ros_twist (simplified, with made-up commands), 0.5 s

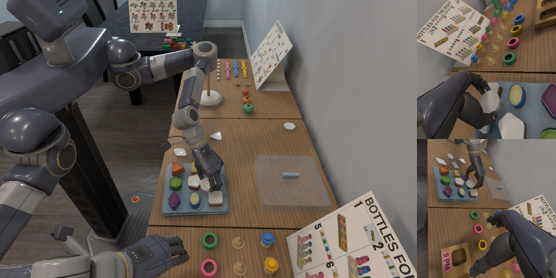R 400 -361 212, 0 0 -100, 50 86 0, 96, tips 15 -12 123, 21 106 124, 4 106 125, -13 107 122, -28 104 102. L 437 -27 83, 2 -2 -100, -80 60 -3, 46, tips 15 -16 124, 23 -77 125, 6 -77 125, -10 -43 56, -22 -42 51. Camera 564 -514 759, -17 71 -68, 97 22 -2

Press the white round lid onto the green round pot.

right_twist: {linear: {x: 0.000, y: 0.000, z: 0.000}, angular: {x: 0.00, y: 0.00, z: 0.00}}
right_gripper: {position: 0.096}
right_thumb: {thumb_x: 0.000, thumb_y: 0.000, thumb_z: 0.000}
right_index: {index_x: 0.000, index_y: 0.000, index_z: 0.000}
right_middle: {middle_x: 0.000, middle_y: 0.000, middle_z: 0.000}
right_ring: {ring_x: 0.000, ring_y: 0.000, ring_z: 0.000}
right_little: {little_x: 0.000, little_y: 0.000, little_z: 0.000}
left_twist: {linear: {x: -0.153, y: 0.011, z: 0.002}, angular: {x: 0.00, y: 0.00, z: 0.13}}
left_gripper: {position: 0.031}
left_thumb: {thumb_x: 0.000, thumb_y: 0.000, thumb_z: 0.000}
left_index: {index_x: 0.000, index_y: 0.000, index_z: 0.000}
left_middle: {middle_x: 0.000, middle_y: 0.000, middle_z: 0.000}
left_ring: {ring_x: 0.000, ring_y: 0.000, ring_z: 0.000}
left_little: {little_x: 0.000, little_y: 0.000, little_z: 0.000}
